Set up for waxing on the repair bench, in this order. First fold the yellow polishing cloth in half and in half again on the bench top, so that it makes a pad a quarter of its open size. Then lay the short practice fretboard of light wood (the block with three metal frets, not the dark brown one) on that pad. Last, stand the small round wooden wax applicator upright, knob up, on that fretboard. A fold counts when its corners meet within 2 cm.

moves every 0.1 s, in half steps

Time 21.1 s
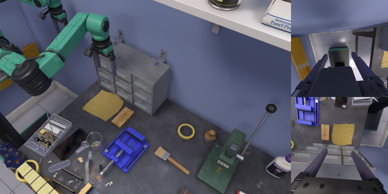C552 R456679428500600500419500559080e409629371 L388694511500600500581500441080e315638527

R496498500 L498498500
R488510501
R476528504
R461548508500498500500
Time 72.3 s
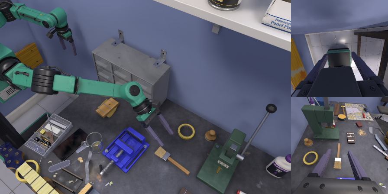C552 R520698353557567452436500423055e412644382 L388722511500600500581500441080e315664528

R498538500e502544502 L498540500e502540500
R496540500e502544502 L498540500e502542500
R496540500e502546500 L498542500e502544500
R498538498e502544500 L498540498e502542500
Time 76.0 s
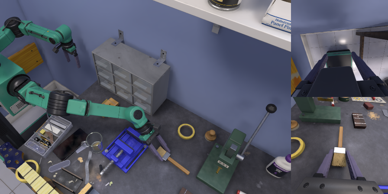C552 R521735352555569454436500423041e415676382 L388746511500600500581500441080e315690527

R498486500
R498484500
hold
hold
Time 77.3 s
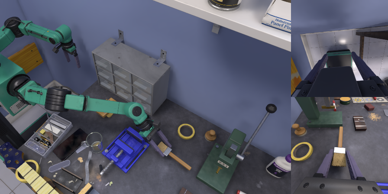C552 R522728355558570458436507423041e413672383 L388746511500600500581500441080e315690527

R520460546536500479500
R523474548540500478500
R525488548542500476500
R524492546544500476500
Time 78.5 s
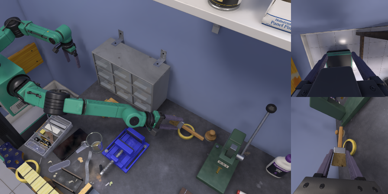C552 R538719384589544514461588471041e413673382 L388746511500600500581500441080e315690527

R527494552532500481500
R533500553527502483500
R533506549519502488500
R528510540509502493500
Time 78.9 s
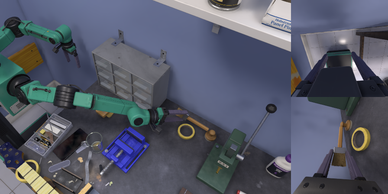C552 R546719396594527522474596493041e420677390 L388746511500600500581500441080e315690527

R519508528
R510504521500502500500
R503500512
R501498506
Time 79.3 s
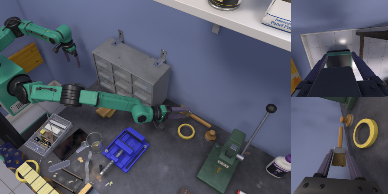C552 R550721401594526521474597495041e423681395 L388746511500600500581500441080e315690527

hold
R496496498
hold
R496496500500500498500
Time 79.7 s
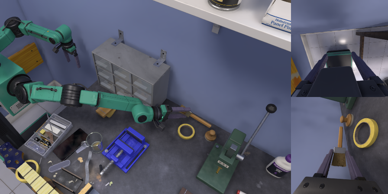C552 R550721401594526521474596495041e423681395 L388746511500600500581500441080e315690527

R500498500
R504500498
R508506497502502500500
R511508493504502498500
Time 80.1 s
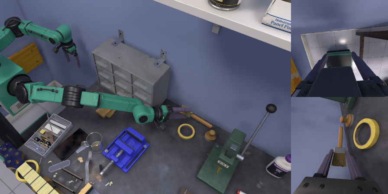C552 R552722401594526520475597495041e424684395 L388746511500600500581500441080e315690527

R513508487502502498500
R508504481502504498500
R502502480
R497498484
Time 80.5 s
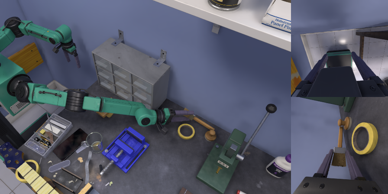C552 R554724398595525519476597497041e425691395 L388746511500600500581500441080e315690527

R495498488
R495498492
hold
hold
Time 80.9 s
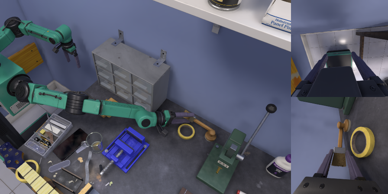C552 R554725396595524519476597497041e425692394 L388746511500600500581500441080e315690527

R494496499500502500500
hold
hold
hold
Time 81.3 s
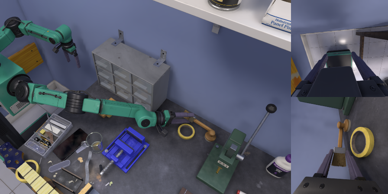C552 R554725396595525518476597497041e425692394 L388746511500600500581500441080e315690527

R494494499
R489494495498502500500
R485496489496502502500
R483496486496504502500
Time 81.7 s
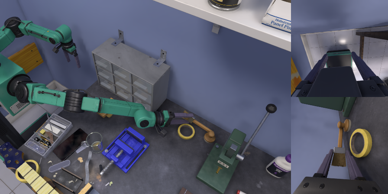C552 R553724394595526517475597496041e424689394 L388746511500600500581500441080e315690527

R480496484496506504500
R482494480494506505500
R482494482
R485496485496504502500
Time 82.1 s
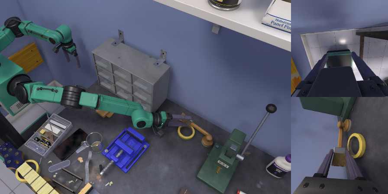C552 R550724390595528513472596494041e423683394 L388746511500600500581500441080e315690527

R489496489
R491498493498504502500
R493496495
R496496498
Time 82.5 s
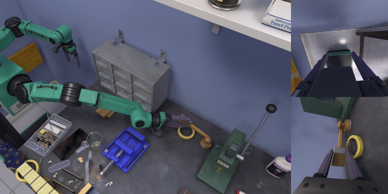C552 R549724389595530510471595494041e423680396 L388746511500600500581500441080e315690527

hold
hold
R502496500498502500500
R508498497498504500500
R513498489494510503500
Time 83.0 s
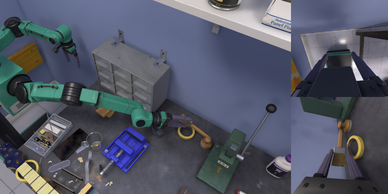C552 R550724389595530509470595493041e424682397 L388746511500600500581500441080e315690527

R511500485492512505500
R497498488493512507500
R478498484491514507500
R468494481491514507500
